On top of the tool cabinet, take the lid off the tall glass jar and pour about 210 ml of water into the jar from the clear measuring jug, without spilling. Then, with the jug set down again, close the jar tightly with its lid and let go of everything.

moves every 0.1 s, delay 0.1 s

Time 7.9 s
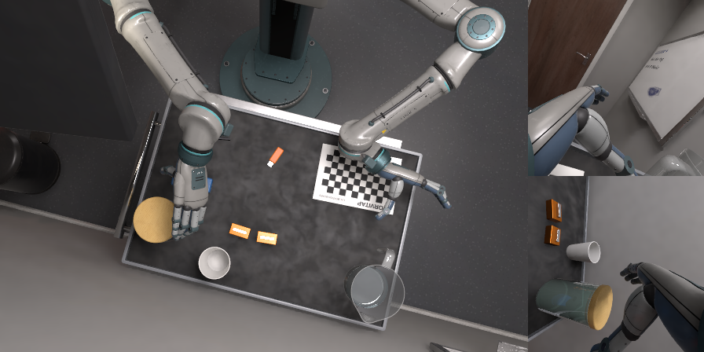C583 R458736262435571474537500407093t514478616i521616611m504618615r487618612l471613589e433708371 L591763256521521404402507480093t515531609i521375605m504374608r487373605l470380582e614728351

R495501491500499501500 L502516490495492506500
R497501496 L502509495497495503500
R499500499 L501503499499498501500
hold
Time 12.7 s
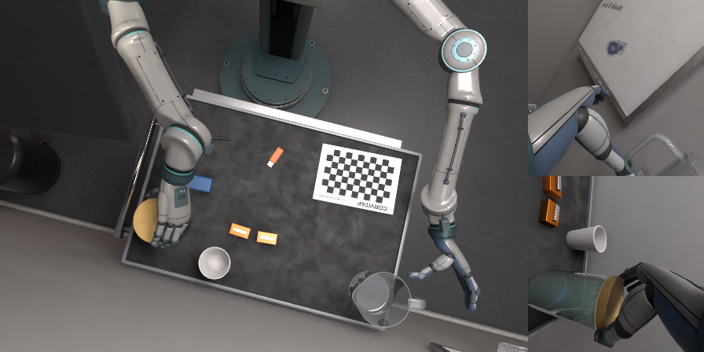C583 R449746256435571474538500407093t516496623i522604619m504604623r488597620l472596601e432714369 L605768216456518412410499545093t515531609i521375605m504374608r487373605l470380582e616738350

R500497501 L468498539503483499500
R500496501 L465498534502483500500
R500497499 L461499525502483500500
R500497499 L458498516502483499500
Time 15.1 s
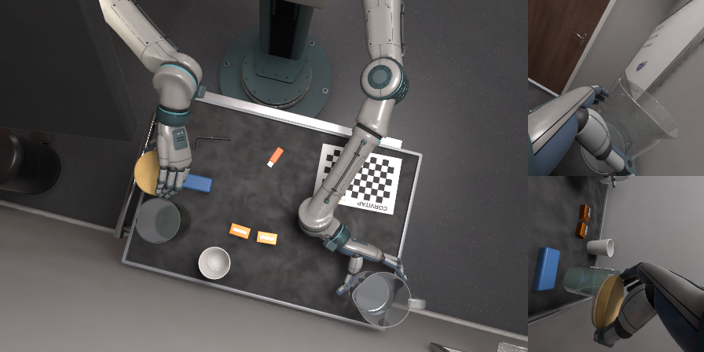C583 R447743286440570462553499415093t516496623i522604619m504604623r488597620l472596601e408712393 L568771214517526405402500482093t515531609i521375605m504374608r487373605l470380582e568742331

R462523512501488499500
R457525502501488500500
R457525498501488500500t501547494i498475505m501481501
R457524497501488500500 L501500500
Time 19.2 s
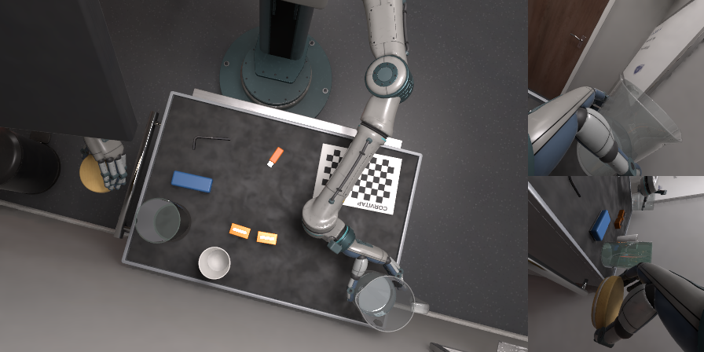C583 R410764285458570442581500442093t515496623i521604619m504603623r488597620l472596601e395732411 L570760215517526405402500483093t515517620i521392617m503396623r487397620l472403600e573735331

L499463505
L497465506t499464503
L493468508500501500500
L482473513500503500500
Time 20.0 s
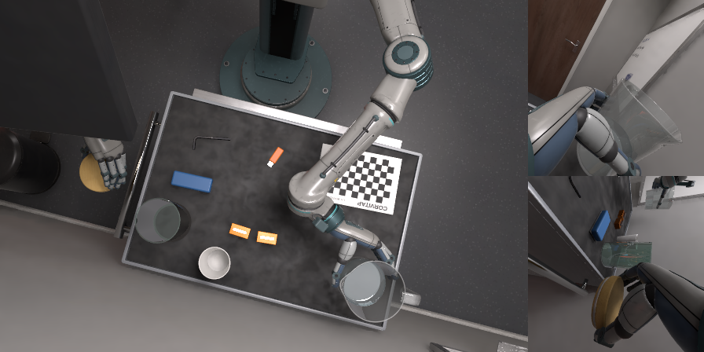C583 R410764286458570442581500441093t515496623i521604619m504603623r488597620l472596601e395732411 L553741226510526404401500490093t514517620i521392617m503396623r487397620l472403600e576720335

L455501523500506499500
L454499521499506499500
L454498518498506498500t501465503i499532506m502524501r501510502
L452498514498506496500
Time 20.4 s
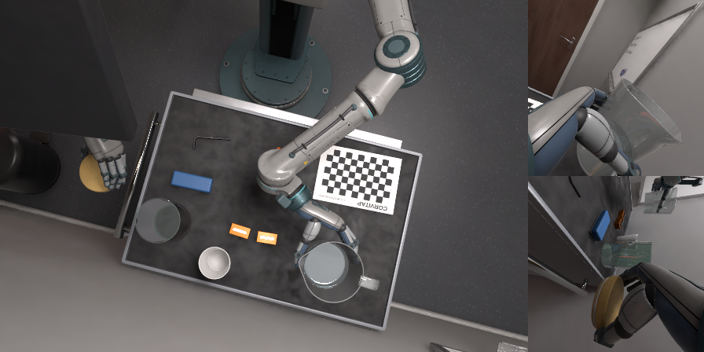C583 R410764286458570442581500441093t515496623i521604619m504603623r488597620l472596601e395732411 L532741235501525403400502499093t514517620i521392617m503396623r487398620l472403600e569717335

L453497509498506495500
L451497505497507494500
L451496502496507493500e467511500
Rt501547494m501480501 L451494499495507492500
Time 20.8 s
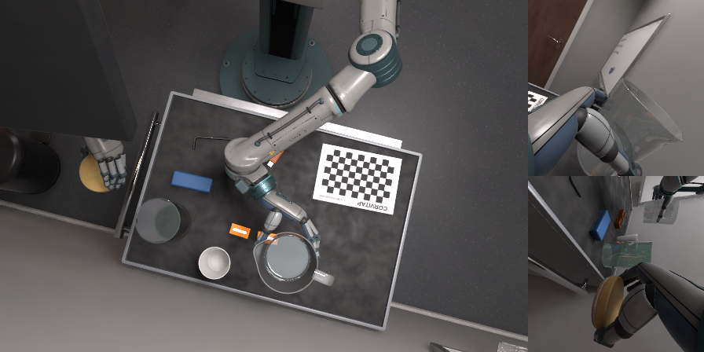C583 R410764286458570442581500441093t515496623i521604619m504603623r488597620l472596601e395732411 L511740237494521402401511508093t516517620i521392617m503396623r487398620l472403600e555719335

L453494496494507491500
L453494496493508489500
L454494497493507488500t499464503r501510502
L463495499492506488500
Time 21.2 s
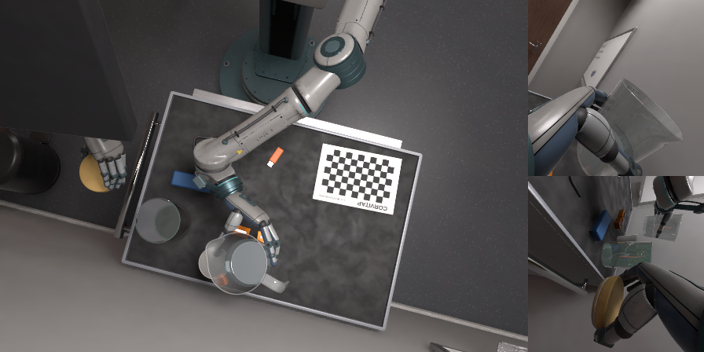C583 R410765286458570442581500441093t515496623i521604619m504603623r488597620l472596601e395732411 L490738235487514402405528517093t516517620i521392617m503396623r487399620l472403600e538727338

L471496500492505489500
L478496501492504489500
L481497503492504489500
L485498504492503490500
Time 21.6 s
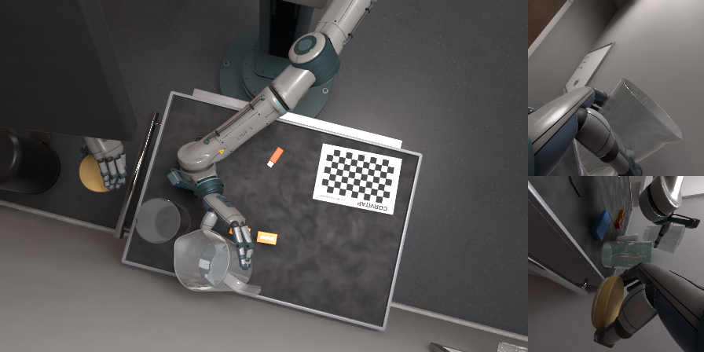C583 R410764286458570442581500441093t515496623i521604619m504603623r488597620l472596601e395732411 L478737235482506402413545519093t516517620i521392617m503396623r487399620l472403600e529734342

L488498505492503490500t498463503i499531506m502523501
L490499505492503490500
L492498505492502490500
L493499505493502491500
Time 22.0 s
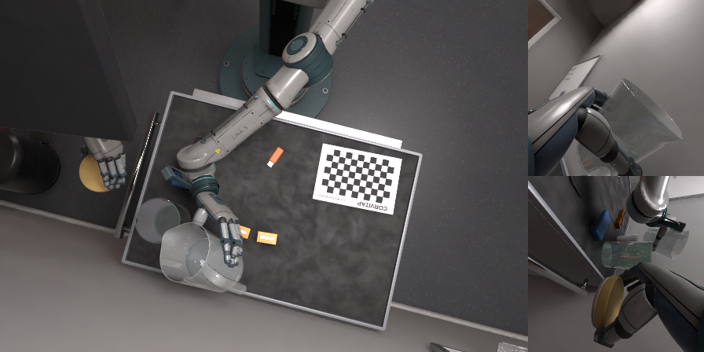C583 R410765286458570442581500442093t515496623i521604619m504603623r488597620l472596601e395732411 L473736237479498402422560516093t516517620i521392617m503396623r487399620l472403600e527737343

L495499505495501493500
L497499503497501496500
hold
hold
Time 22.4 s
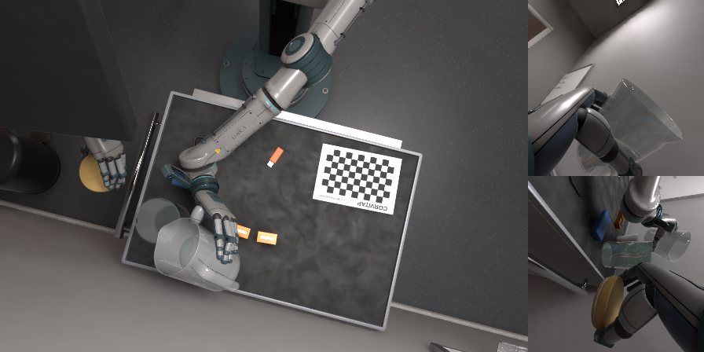C583 R410765286458570442581500442093t515496623i521604619m504603623r488597620l472596601e395732411 L472736238477495403426566514093t516517620i521392617m503396623r487399620l472403600e527737343

hold
hold
hold
L501498501t497463503r501508502
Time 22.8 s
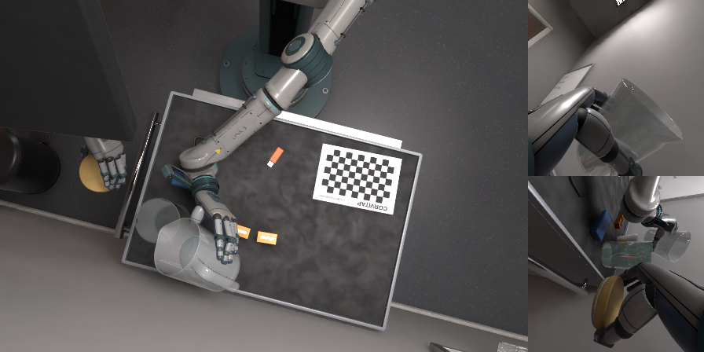C583 R410765286458570442581500442093t515496623i521604619m504603623r488597620l472596601e395732411 L472736238477495403426566514093t516517620i521392617m503396623r487399620l472403600e527737343

hold
L501498501
hold
L500498501
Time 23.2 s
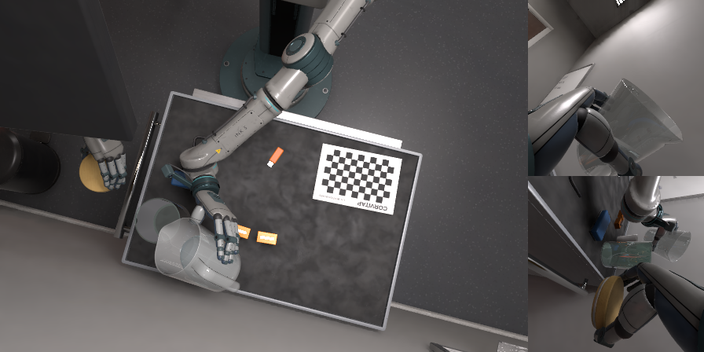C583 R410765286458570442581500442093t515496623i521604619m504603623r488597620l472596601e395732411 L472736238477495403426566514093t515517620i521392617m503396623r487398620l472403600e527737342

L500498501499500499500
L500498502497500497500
L500497502494501495500
L500497501493502494500
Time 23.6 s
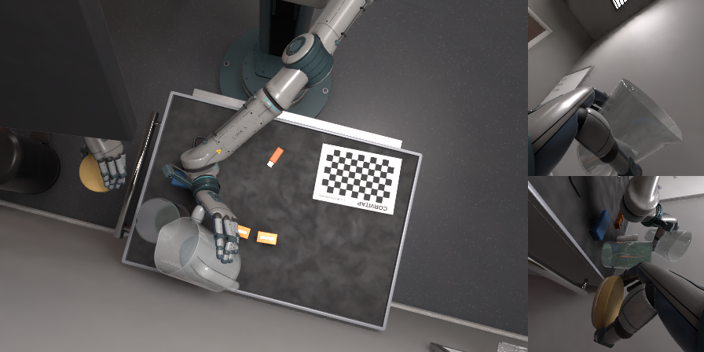C583 R410764286458570442581500442093t515496623i521604619m504603623r488597620l472596601e395732411 L472735239476492403429570512093t515517620i521392617m503396623r487398620l472403600e527737342

L500497501493502493500
L500497501493502493500
L500496502493502493500
L500496502494502494500
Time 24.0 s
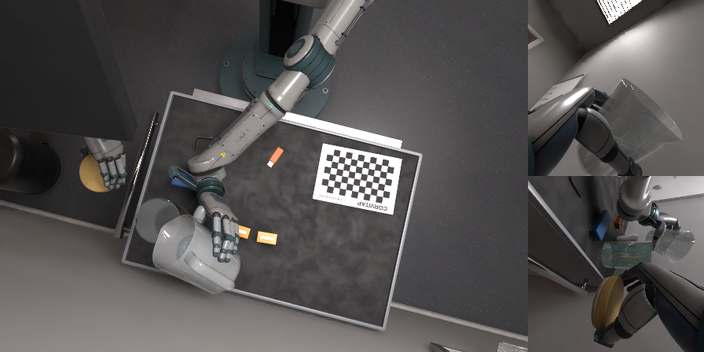C583 R410765286458570442581500442093t515496623i521604619m504603623r488597620l472596601e395732411 L471734239472485405437578506093t515517620i521392617m503396623r487398620l472403600e528738342

L500496501495501495500
L500497501496500496500
Rt500546494i498476504 L500497501497500497500
L500497501497500497500
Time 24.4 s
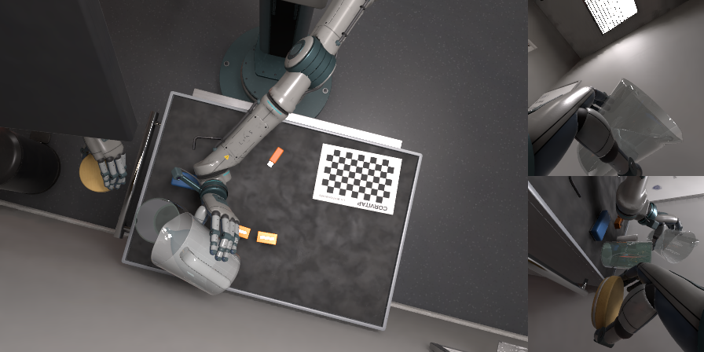C583 R410765286458570442581500442093t515496623i521604619m504603623r488597620l472596601e395732411 L471733239470481407442582502093t515517620i521392617m503396623r487398620l472403600e529738341

L500496501497500497500
L500497501497500497500
L500497501497500498500
Rt501546494m501479501 L499497501498500498500
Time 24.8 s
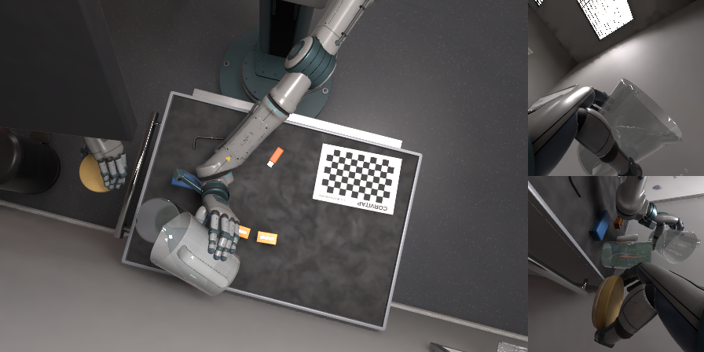C583 R410764286458570442581500442093t515496623i521604619m504603623r488597620l472596601e395732411 L471733239469479407446584499093t515517620i521392617m503396623r487398620l472403600e529739341

L500497501498500498500
L500497501498500498500
L500497501498500498500
L500497501498500498500
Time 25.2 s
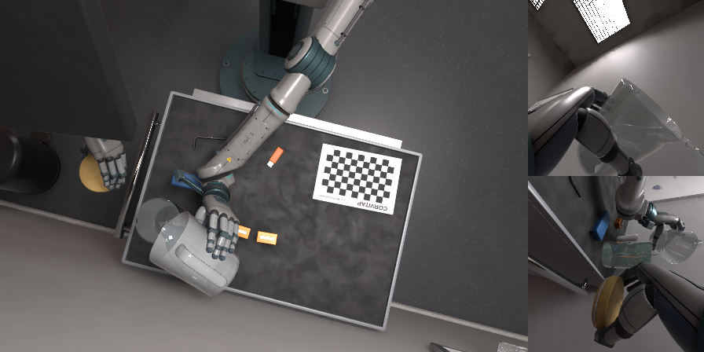C583 R410764286458570442581500442093t515496623i521604619m504603623r488597620l472596601e395732411 L471732240468478408449586497093t515517620i521392617m503396623r487398620l472403600e529740341

L500497501498500498500i499532506
hold
L500498501499500498500
L500497502498500498500
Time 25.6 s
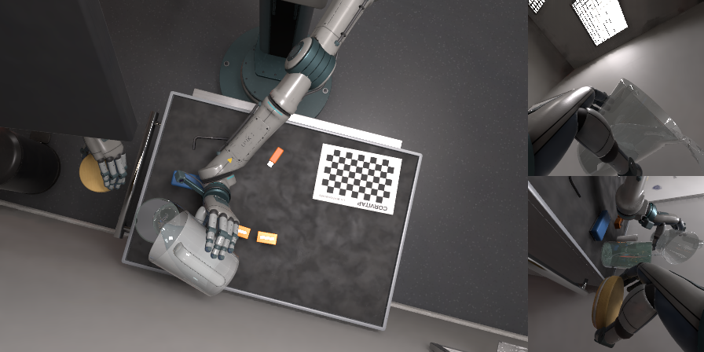C583 R410765286458570442581500442093t515496623i521604619m504603623r488597620l472596601e395732411 L470732240467477408451587496093t515517620i521392617m503396623r487399620l472403600e529739341

L501497501498500498500
L500498501
L500497501498500498500
hold
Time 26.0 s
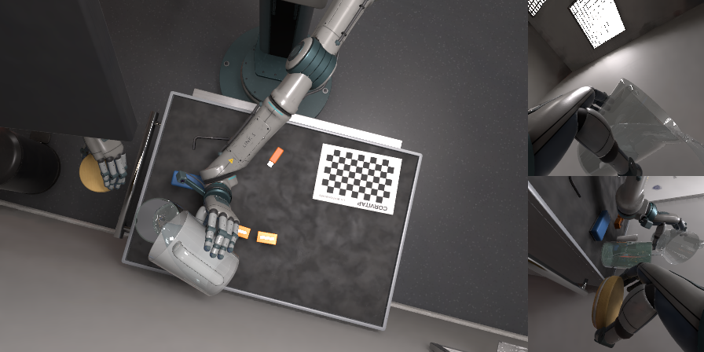C583 R410765286458570442581500442093t515496623i521604619m504603623r488597620l472596601e395732411 L470731240467476409454588494093t515518620i521392617m503396623r487399620l472403600e529739341

L500498501499500499500
L500498501499500499500
L500498501499500499500
L500498501499500499500
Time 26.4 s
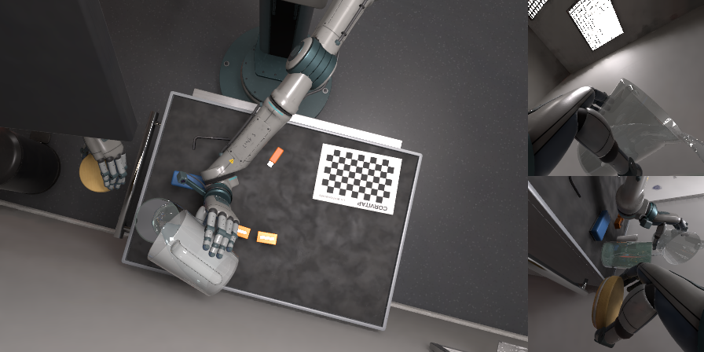C583 R410764286458570442581500442093t515496623i521604619m504603623r488597620l472596601e395732411 L470730240466475409455589492093t515518620i521392617m503396623r487399620l472403600e529739341

L500498501499500499500
Rt502546494m501478501 L500499500499500499500
L500499500499500499500
L500498501499500499500i499533505r501508502
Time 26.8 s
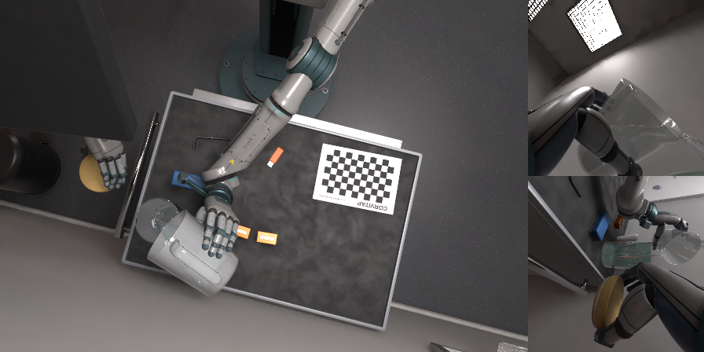C583 R410764286458570442581500442093t515496623i521604619m504603623r488597620l472596601e395732411 L470730240466475409456590491093t515517620i521392617m504396623r487399620l472403600e529739341

L500498501499500499500
L500498501499500499500
hold
hold
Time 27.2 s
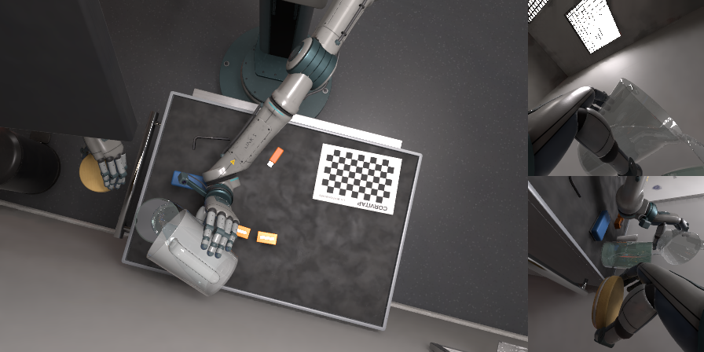C583 R410764286458570442581500442093t515496623i521604619m504603623r488597620l472596601e395732411 L470730240466474410458590491093t515518620i521394618m504397623r487399620l472403600e530739341

hold
L500499501499500500500
hold
hold
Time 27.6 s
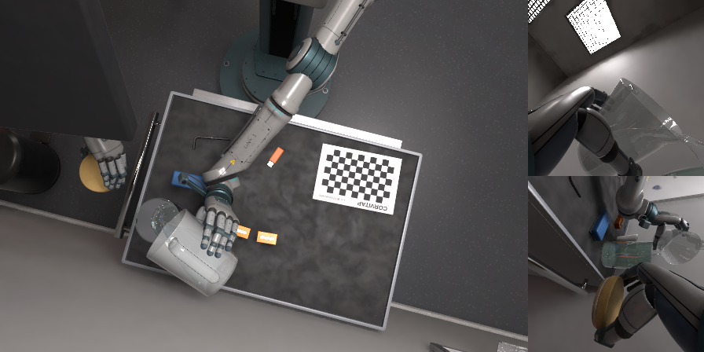C583 R410764286458570442581500442093t515496623i521604619m504603623r488597620l472596601e395732411 L470730240466474410458590490093t515518620i521394618m504397623r487399620l472403600e529740341

hold
hold
hold
hold
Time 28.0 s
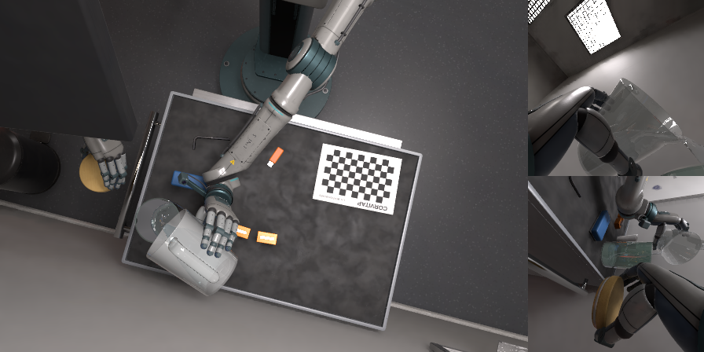C583 R410764286458570442581500442093t515496623i521604619m504603623r488597620l472596601e395732411 L470730240466474410458590490093t515518620i521394618m504397623r487399620l472403600e529740341

L500498500499500499500
L500498500499500498500
L500498501499500498500
L500498501498500498500
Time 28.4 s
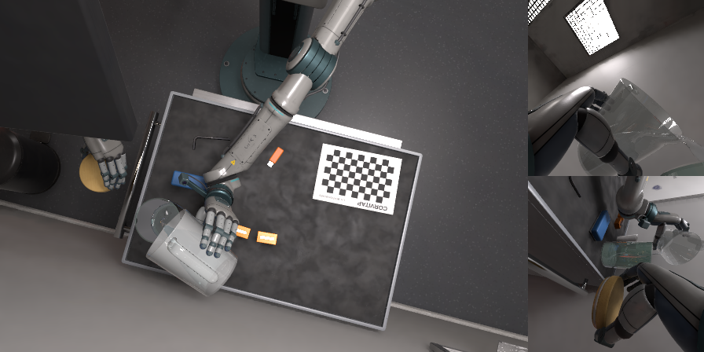C583 R410764286458570442581500442093t515496623i521604619m504603623r488597620l472596601e395732411 L470729240465474410459591489093t515518620i521394618m504397623r487399620l472403600e530739341

L500498501498500498500
L499498501498500498500
hold
L500499501
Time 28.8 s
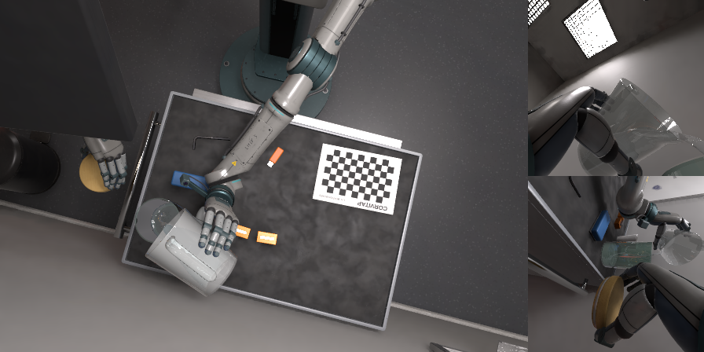C583 R410764286458570442581500442093t515496623i521604619m504603623r488597620l472596601e395732411 L469729240465472411462592487093t515518620i521394618m504397623r487399620l472403600e530740341

hold
hold
hold
Rt503545494i499477504
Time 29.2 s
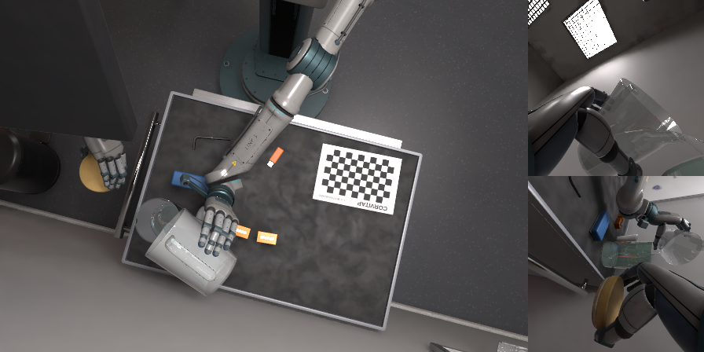C583 R410764286458570442581500442093t515496623i521604619m504603623r488597620l472596601e395732411 L470729241465472411462591487093t515518620i521394618m504397623r487399620l472403600e530740341

hold
hold
L501501500503500503500
L501504499506500507500
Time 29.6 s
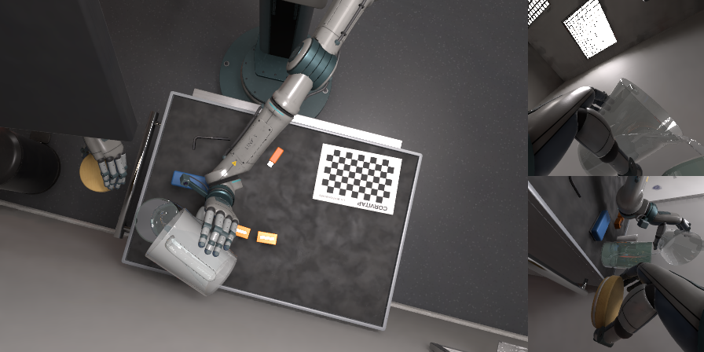C583 R410764286458570442581500442093t516496623i521604619m504603623r488597620l472596601e395732411 L470729240465473410460591489093t515518620i521394618m504397623r487399620l472403600e530739341

L502506499507500510500
L502507499509500512500
L502506499510500513500
Rt500545494m501477501 L502505499510500513500
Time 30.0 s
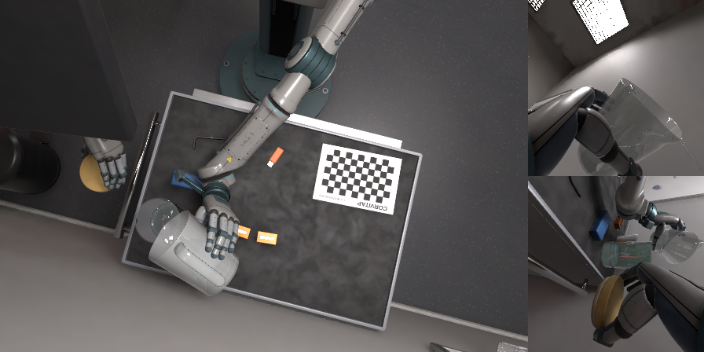C583 R410764286458570442581500441093t516496623i521604619m504603623r488597620l472596601e395732411 L471733239469480407445583500093t515518620i521394618m504396623r487399620l472403600e529739342

L502504499510500513500
L502503499510500512500
L502503499508500509500
L502501500505500506500
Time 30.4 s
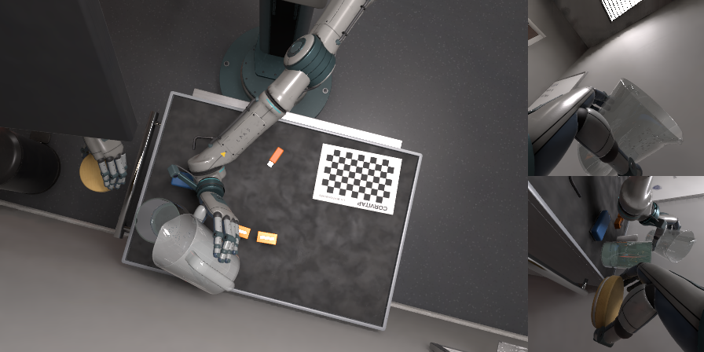C583 R410764286458570442581500441093t516496623i521604619m504603623r488597620l472596601e395732411 L472735239472488405431571511093t515518620i521394618m504396623r487399620l472403600e528737342

L501500500
L500499500501500501500
hold
Rt499545494
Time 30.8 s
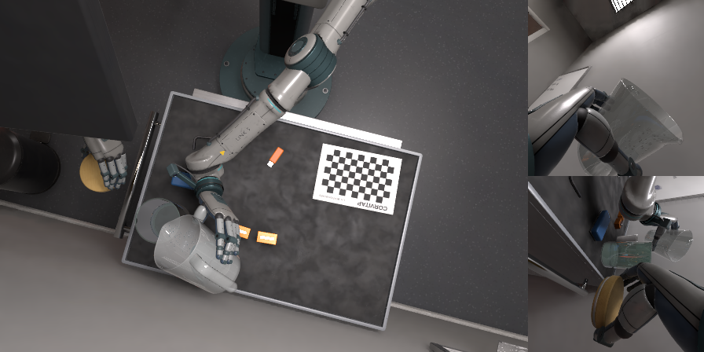C583 R410764286458570442581500442093t516496623i521604619m504603623r488597620l472596601e395732411 L472735239472490405429569513093t515518620i521394618m504396623r487399620l472403600e529736342

L500499501499500500500
hold
hold
hold
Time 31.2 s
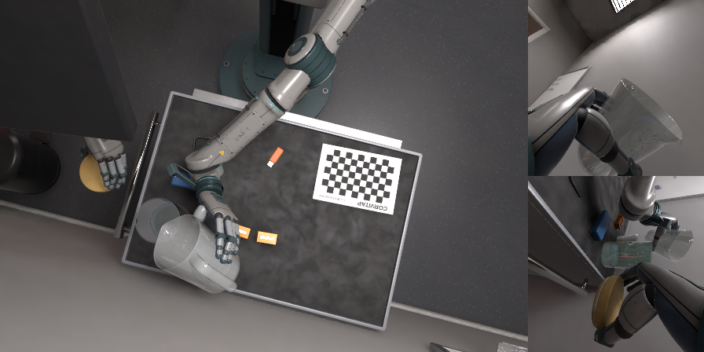C583 R410764286458570442581500442093t515496623i521604619m504604623r488597620l472596601e395732411 L472735239472489405429569513093t515518620i521394618m504396623r487399620l472403600e528736342

hold
L504499498503499504500
L508500496506498508500
L510499495508498511500
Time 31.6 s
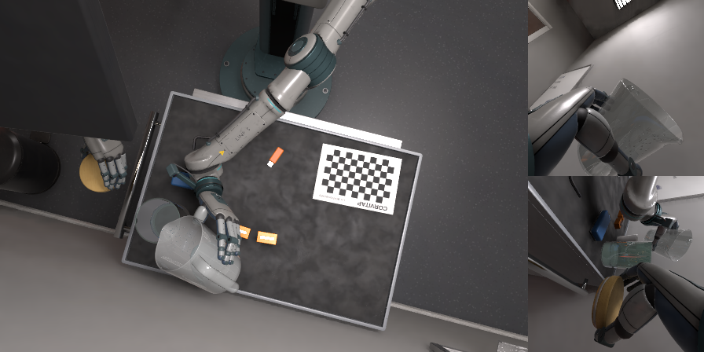C583 R410764286458570442581500442093t515496623i521604619m504604623r488597620l472596601e395732411 L474735238474492404424564515093t515518620i521394618m504396623r487399620l472403600e529735342

L511500495510498513500
L515500495511497514500
L519500496510496514500e513491494
L526501498510495514500
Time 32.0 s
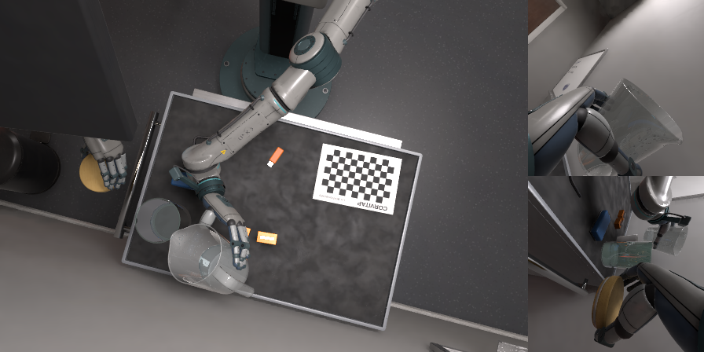C583 R410764286458570442581500442093t515496623i521604619m504604623r488597620l472596601e395732411 L480736235479502402412544520093t515518620i521394618m504396623r487399620l472403600e533732340

L533502500510494514500
L540502503510493514500
L545504505509493513500
L548504506508492511500
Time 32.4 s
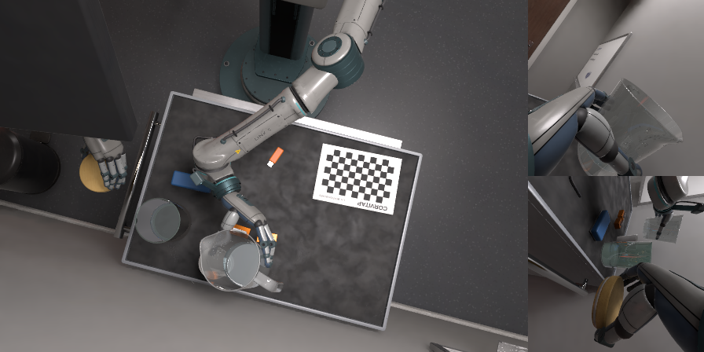C583 R410764286459570442581500442093t515496623i521604619m504604623r488597620l472596601e395732411 L497738236487513402404522516093t515518620i521394618m504396623r487399620l472403600e546723336

R501499500 L549505505507492510500
R508495501500502500500 L548505502506492509500
R516490502500505500500 L549505499506492508500
R527483503501508500500 L549505495505493506500
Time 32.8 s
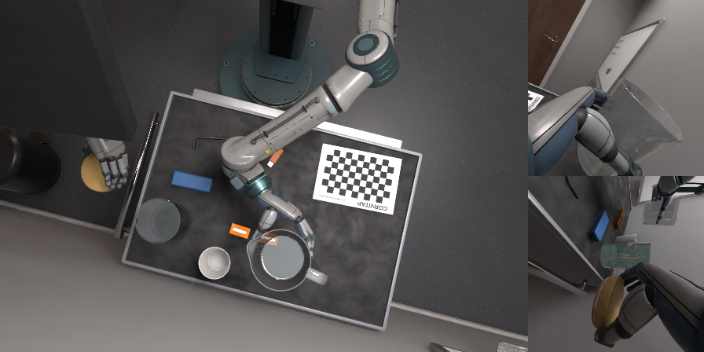C583 R413762286457570444579500439093t515496623i521604619m504604623r488597620l472596601e395730411 L519741237496521402400507505093t515518620i521394618m504396623r487399620l472403600e561717335

R536478503501510500500 L550505490504492505500e529504498
R542474503500511500500 L550505485503492504500
R545472504500512500500 L550506480502493503500
R546471504500513500500 L548506477501493501500
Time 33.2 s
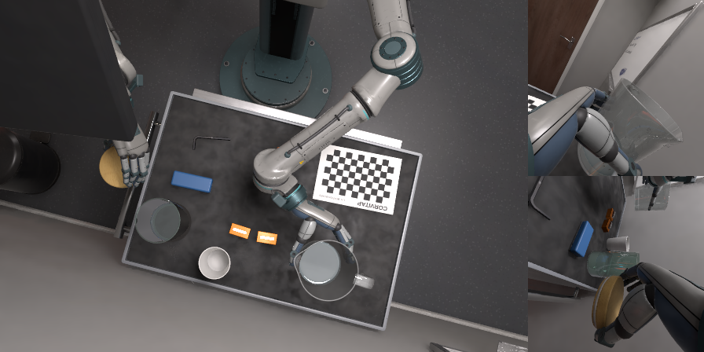C583 R432750288447571453566501425093t515496623i521604619m504604623r488597620l472596601e398722405 L544744230507526404400500493093t515518620i521394618m504396623r487398620l472403600e572719334

R546471502500514500500e519474474 L546505475500493500500
R541474494500513500500 L542508475499494500500
R535477486500513499500 L538512477499495500500
R523485476500511499500 L527518482500496500500
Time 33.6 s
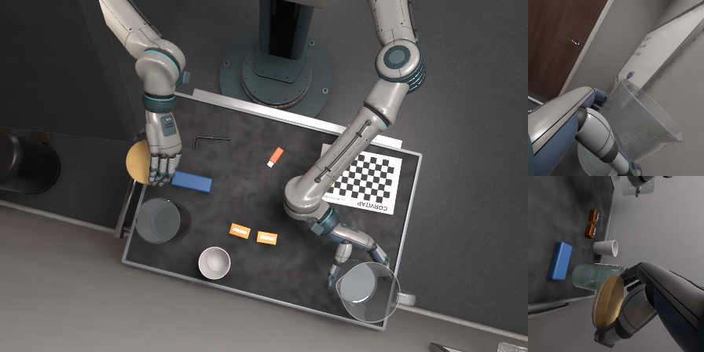C583 R447741286440571464552500415093t515496623i521604619m504604623r488597620l472596601e409710392 L561748220514526404401500485093t515518620i521394618m504396623r487398620l472403600e574726333

R511492469499508500500 L516523488
R502498467499506500500e524498473 L506527493500499499500
R497500466500505500500t502544494m500477501e522504474 L501529496
R496501465500504500500e523505475 L499529497
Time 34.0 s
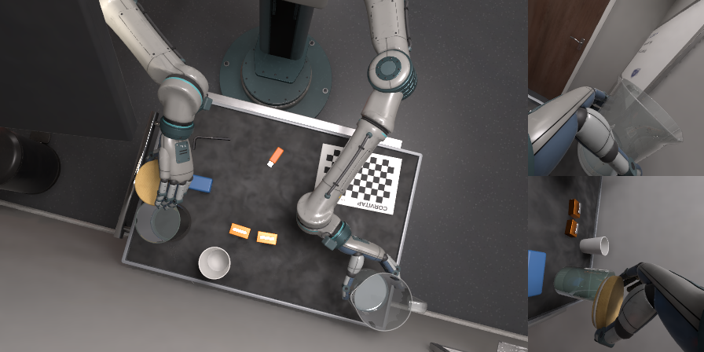C583 R450739272436571471542500409093t515496623i521604619m504604623r488597620l472596601e421708380 L566760216517526405402500483093t515518620i521394618m504396623r487398620l472403600e571734331

R496502467499504500500e523506477 L499526497
R497502472499503501500 L500520499
R497503478 L500512500
R497503483499500500500 L499508501
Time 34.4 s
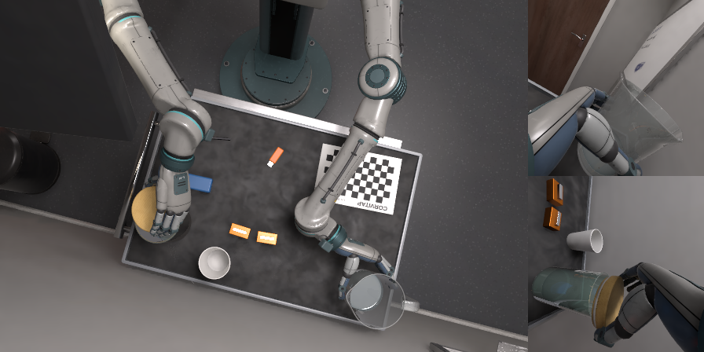C583 R449740259434571474538501407093t515496623i521604619m503604623r488597620l472596601e431710371 L566769215517526405402500483093t515518620i521394618m504396623r487398620l472403600e568740331

R497503488 L499506501
R498503494 L500503501
L500502500
hold
